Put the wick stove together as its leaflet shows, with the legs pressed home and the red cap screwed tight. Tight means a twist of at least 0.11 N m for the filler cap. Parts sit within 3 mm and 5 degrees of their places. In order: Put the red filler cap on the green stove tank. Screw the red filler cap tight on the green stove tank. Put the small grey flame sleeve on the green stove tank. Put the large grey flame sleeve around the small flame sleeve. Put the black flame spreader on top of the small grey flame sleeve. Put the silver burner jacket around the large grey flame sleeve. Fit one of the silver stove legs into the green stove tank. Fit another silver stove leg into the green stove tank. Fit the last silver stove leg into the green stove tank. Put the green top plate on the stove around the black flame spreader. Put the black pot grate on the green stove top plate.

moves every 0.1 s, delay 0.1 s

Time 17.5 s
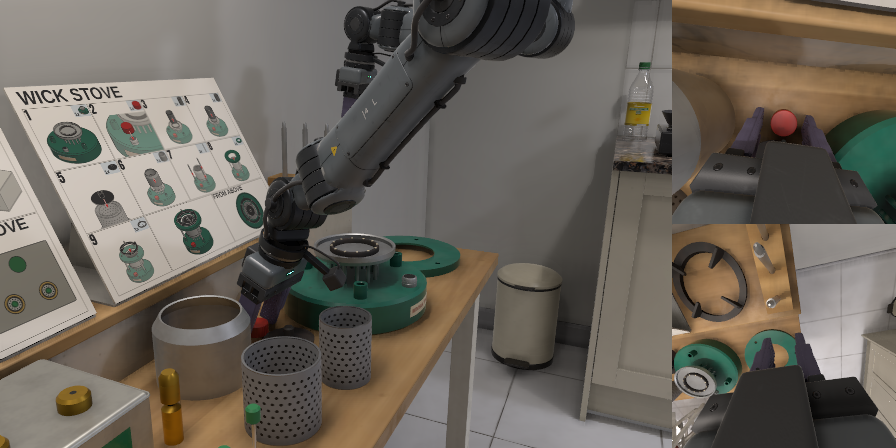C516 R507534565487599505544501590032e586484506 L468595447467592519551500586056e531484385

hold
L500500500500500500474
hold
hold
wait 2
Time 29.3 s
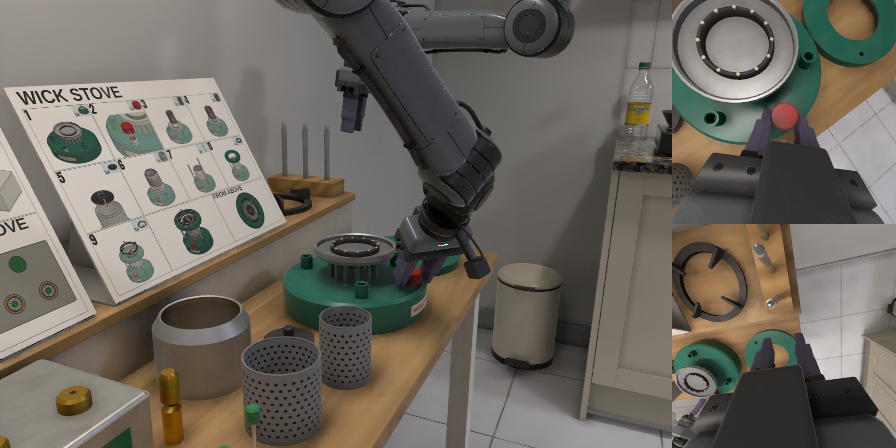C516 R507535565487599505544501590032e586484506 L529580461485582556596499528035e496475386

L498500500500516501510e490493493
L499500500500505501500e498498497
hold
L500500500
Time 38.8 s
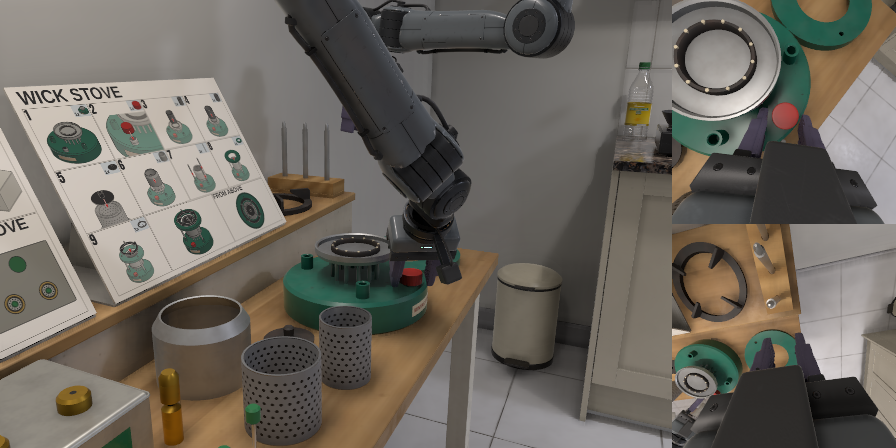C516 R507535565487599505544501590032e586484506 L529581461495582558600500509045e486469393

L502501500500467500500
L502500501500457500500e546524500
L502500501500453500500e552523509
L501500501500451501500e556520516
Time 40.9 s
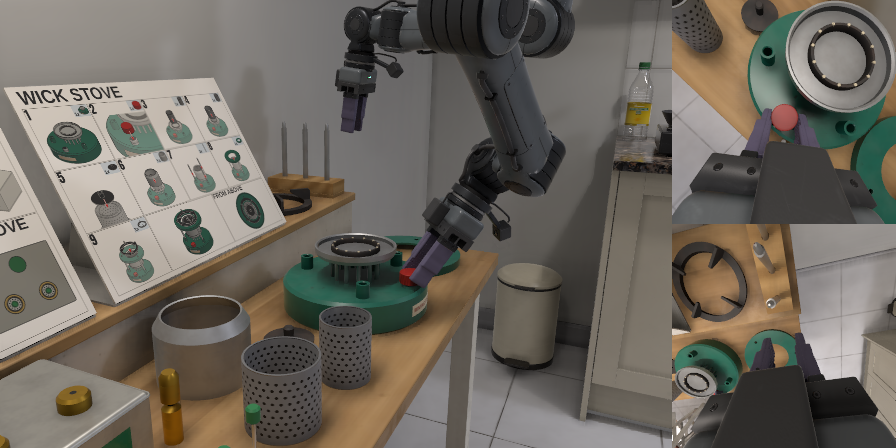C516 R508535565487599505544501590032e586484506 L530581463442582497493499600035e533484407

L499501498499547500500e450494470
L498501498499548500500e448489475
L498501498500548500500e447484479
L498501498499548501500e454482478
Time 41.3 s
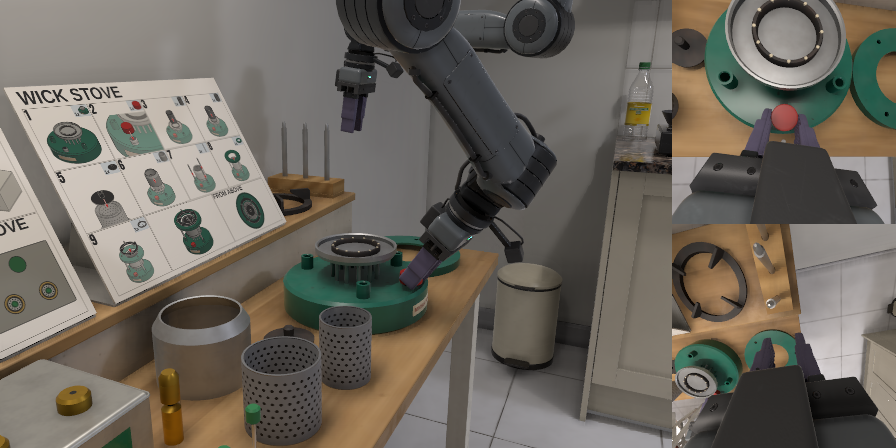C516 R507535565487599505544501590032e586484506 L530581462455582537562499578035e511481394

L498501498499546501500e461481477
L498501498500538501500e469483485
L498501498500528501500e480488490
L498500498499515501500e490493493
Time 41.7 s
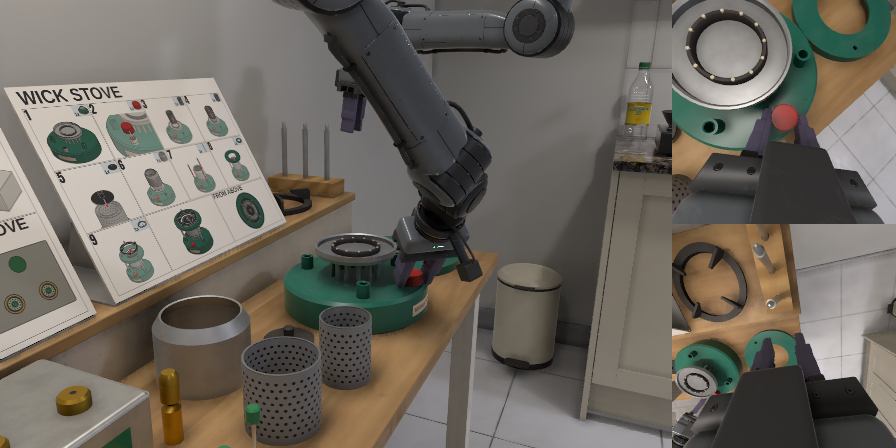C516 R507535565487599505544501590032e586484506 L529581462488581557598499521035e493473385

hold
hold
hold
L498500498500500501514
L498500498500500501510
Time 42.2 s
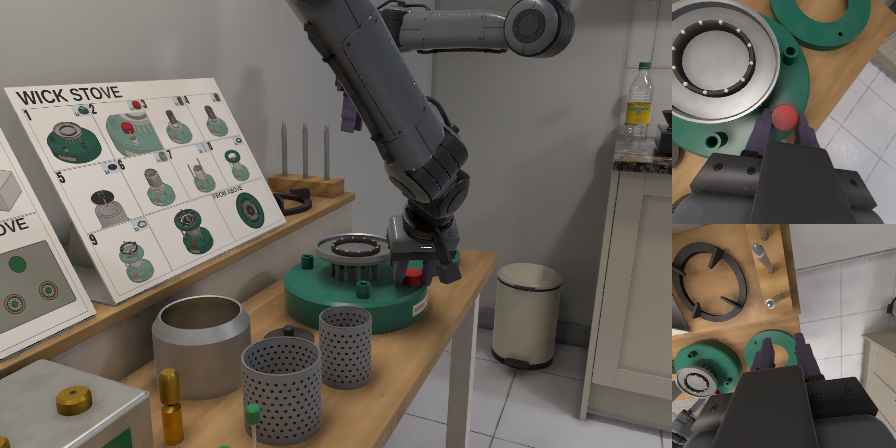C516 R508534565487599505544501590032e586484506 L529581462496581558600499508035e491471384

hold
L499500498
hold
L500501501e494498511
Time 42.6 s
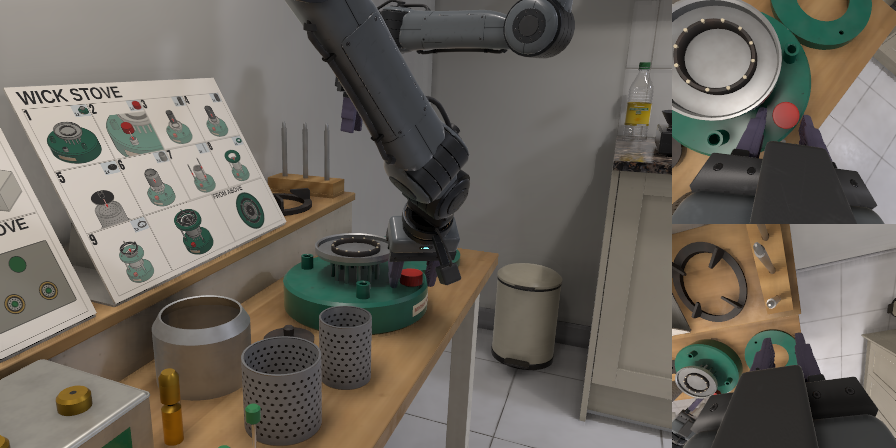C516 R507535565487599505544501590032e586484506 L529581461496582558600500508045e490471384

Le489496519
L499500502500500500500e489495520
Le491495520
L501500500500494500500
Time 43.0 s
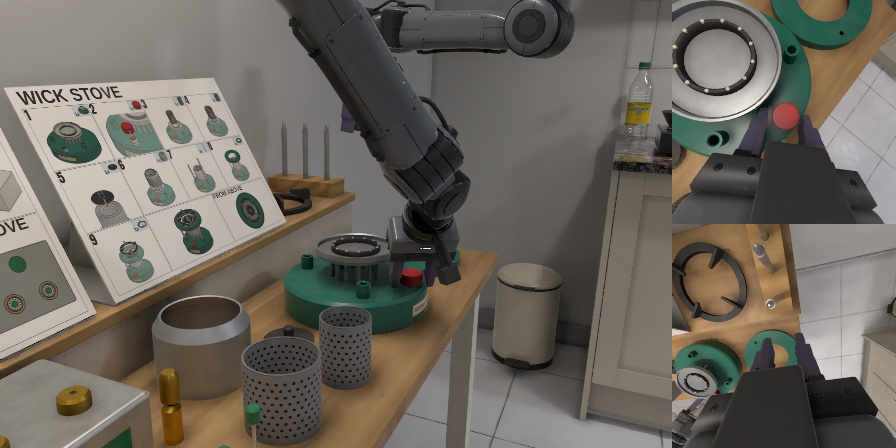C516 R507535565487599505544501590032e586484506 L529581462496582558600500508045e487470390

L501500500500483500500
L503500500500471500500
L503500502500460500500e542522498
L502500502500453500500e551523507
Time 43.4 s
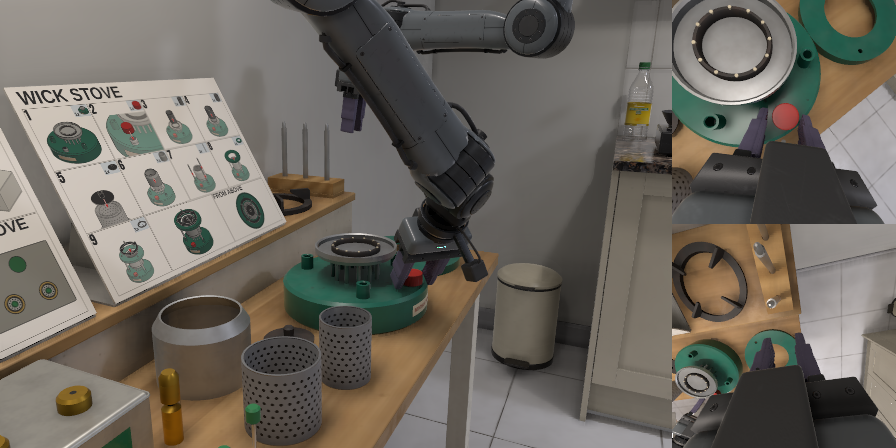C516 R507535565487599505544501590032e586484506 L529581462477582553592499540045e493474390

L501499502500451500500e555520514
L501500501500451500500e556516521
L501500501499451501500e555511528
L501499501499451501500e553506533
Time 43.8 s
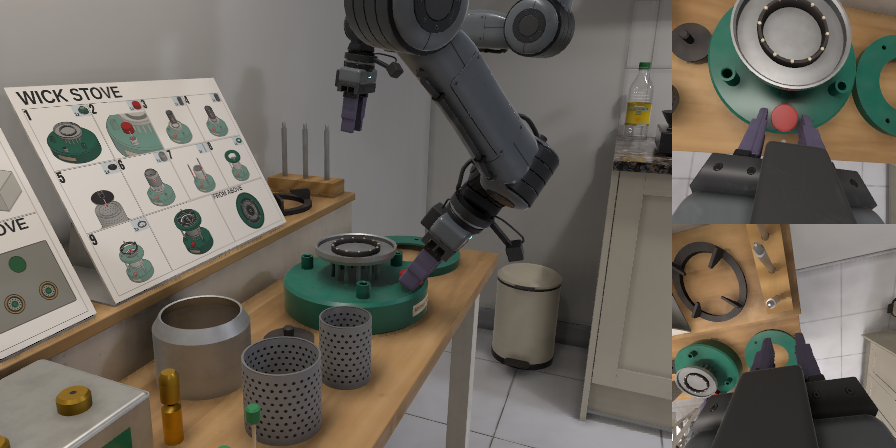C516 R507535565487599505544501590032e586484506 L530581462448582524541499591045e516482396

L500499502500451500500e549500536
L500500501500458500500e539496534
L500500500499468500486e526494528
L500500499499480500500
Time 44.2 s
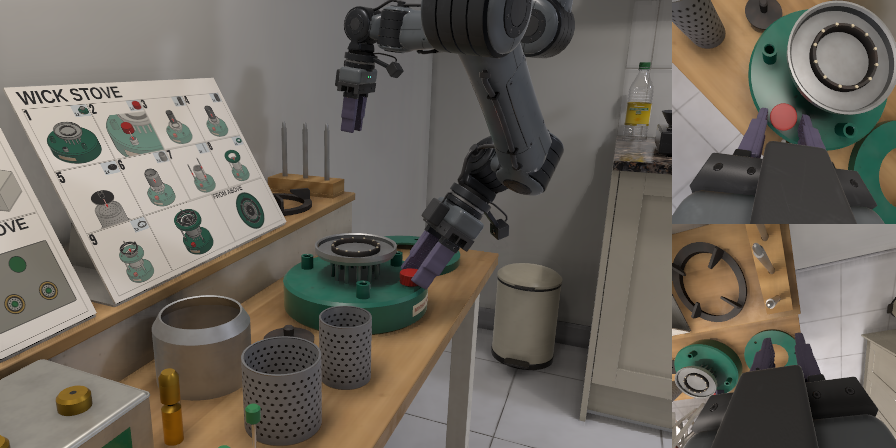C516 R508535565487599505544501590032e586484506 L530581463444582487475499597045e536483410

hold
hold
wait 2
L500500500500500500495
L500500500500506501500
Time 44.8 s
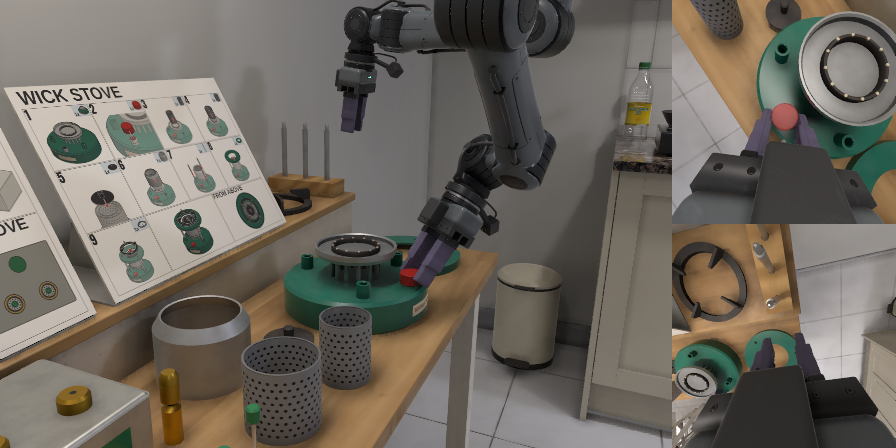C516 R507535565487599505544501590032e586484506 L530581463446582479464500593035e540482415

L500500500500516501500
L500500499500529500500
L500500499500541500500e463505466
L499500499500546500500e453501464
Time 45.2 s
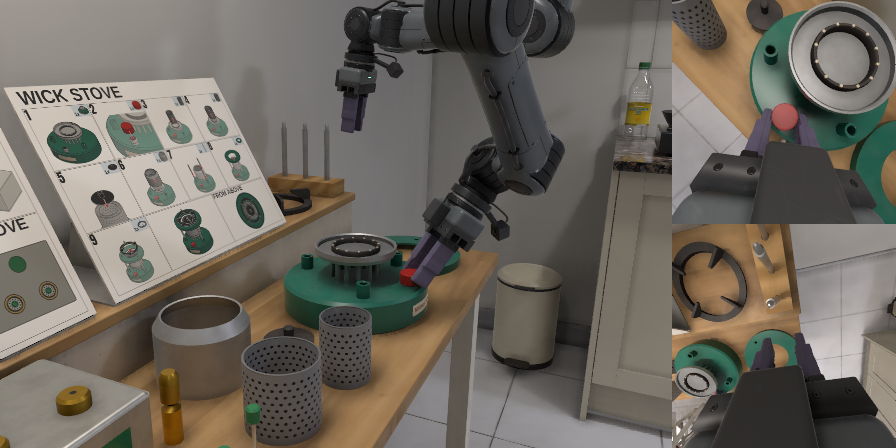C516 R508535565487599505544501590032e586484506 L530581463442582493488500599035e535483409

L499500498500547500500e450496467
L498500498500548500500e447491471
L498500498500548500500e446485477
L498500498500548500500e451482478
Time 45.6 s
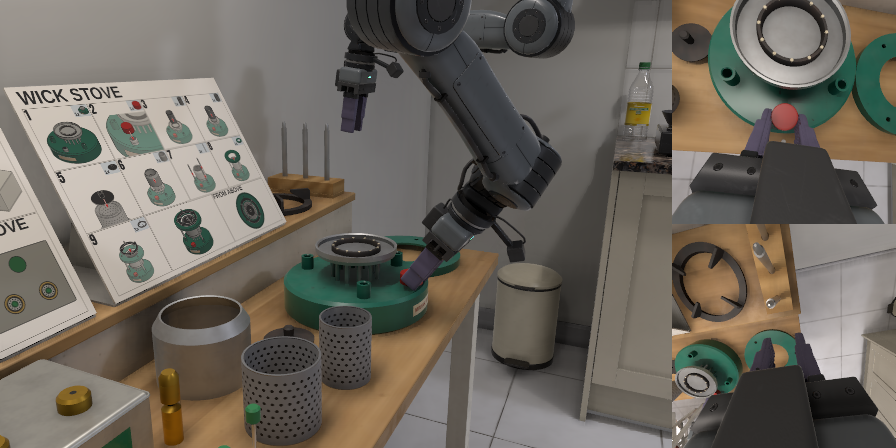C516 R508535565487599505544501590032e586484506 L530581462453582534558499582035e513482394

L498500498500547500500e458481475
L498500498500541501500e465483482
L498500498500531501500e476486489
L498500499500519500500e488491492
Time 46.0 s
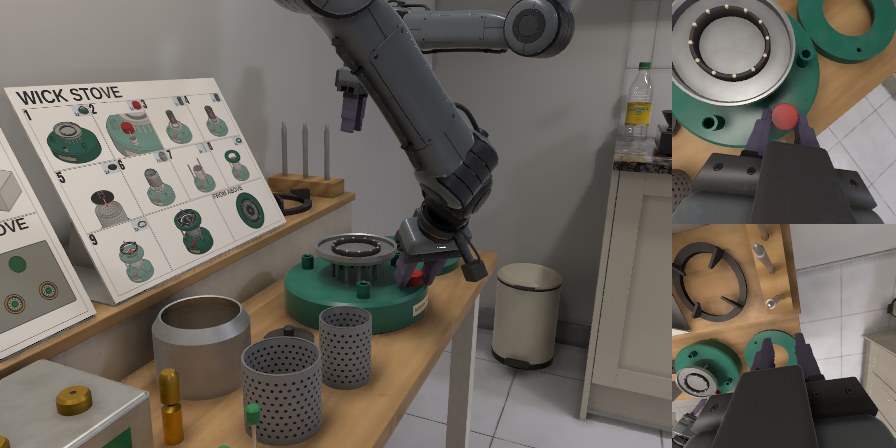C516 R507535565487599505544501590032e586484506 L530581462483582555595499531035e494474385

hold
L499500499
hold
L499500499500500500514
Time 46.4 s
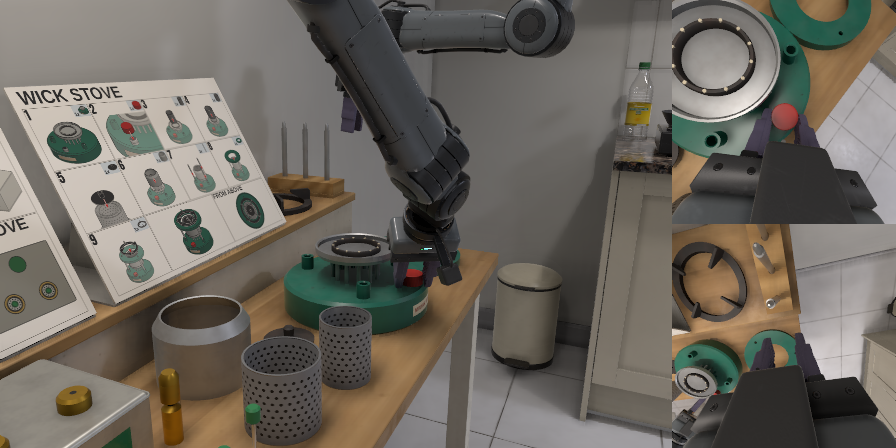C516 R508535565487599505544501590032e586484506 L529581462496581558600499508035e491472383

L499500499500500501510
hold
hold
hold
Le496499505
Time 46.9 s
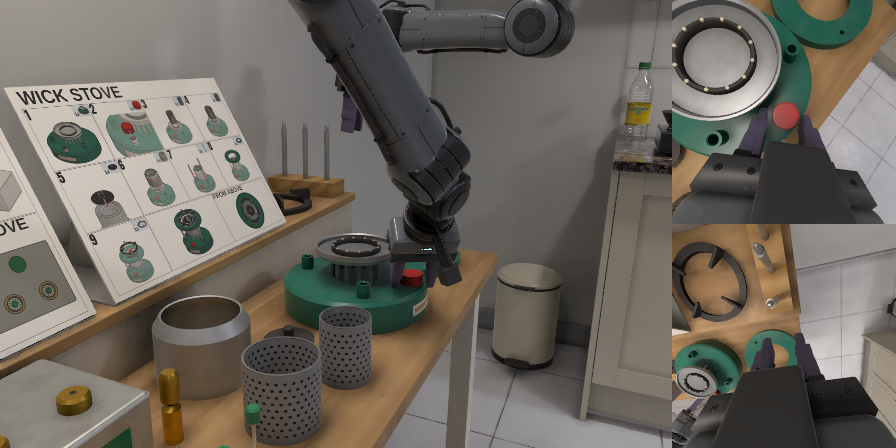C516 R507535565487599505544501590032e586484506 L529581461495581558600500508045e491472383

Le491497513
L500499501e489496517
Le490495519
Le492495518
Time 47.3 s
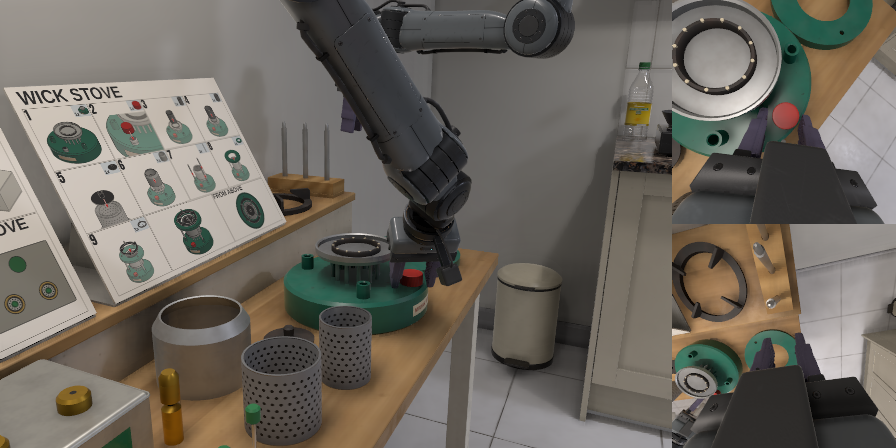C516 R507535565487599505544501590032e586484506 L529581462495581558600500508045e488471388

L500501501500492500500
L501501500499481500500
L505500500500469499500
L502500501500458500500e545523499
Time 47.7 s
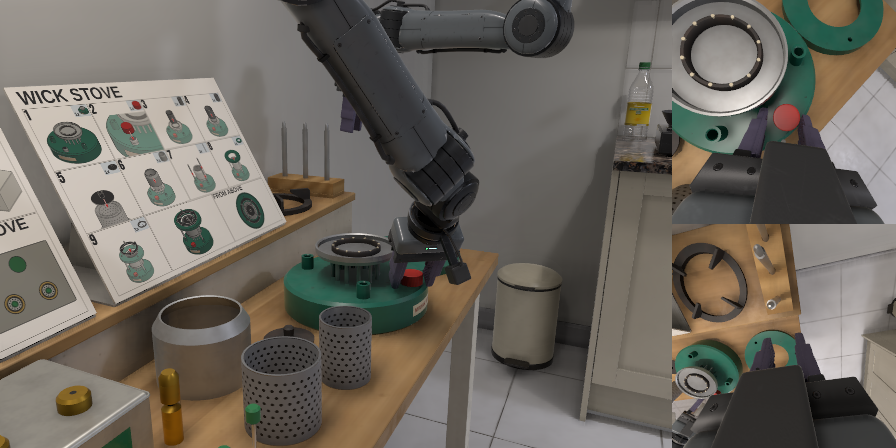C516 R507535565487599505544501590032e586484506 L529581462487582556598500522045e490472391

L501500501500452500500e553523508
L502500501500451500500e556520516
L502500500500451501500e557515523
L501500501500451501500e556510529
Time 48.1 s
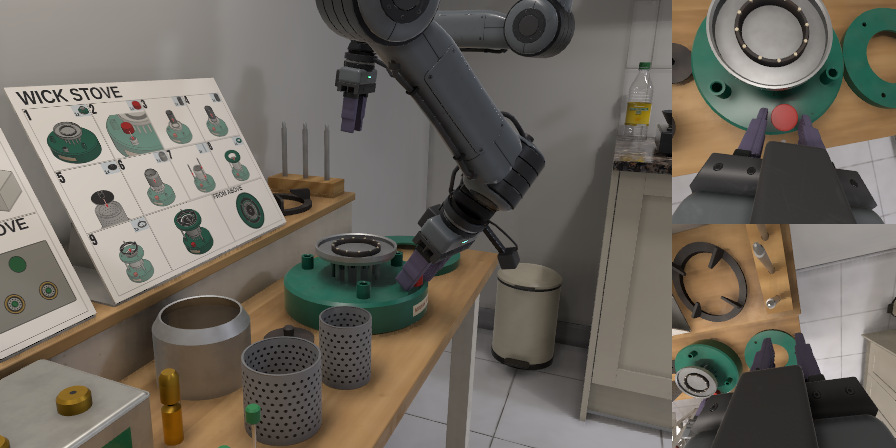C516 R507535565487599505544501590032e586484506 L530581462455582536561499579045e512481393

L501500502500451500500e552504534
L500500502499452500500e546498537
L499500501499460500500
L500500501500470500495
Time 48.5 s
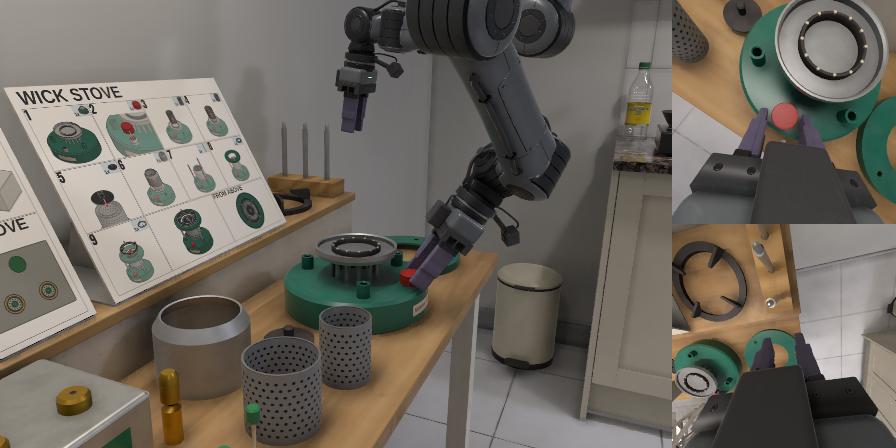C516 R508535565487599505544501590032e586484506 L530581463442582496492499600045e534483408

L500500499500483500500e509496515
L500500500e500499505
hold
L500500500500500500495
